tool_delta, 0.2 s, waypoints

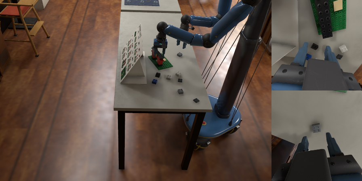R 407 1103 1761, 0 100 0, -66 0 75, 52. L 210 1061 1557, 0 100 0, 100 0 -2, 50. Base. Camera 1203, 2 67 74, 100 -4 0

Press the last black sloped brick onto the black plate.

R500500500 L448502541500500529500 B500500500
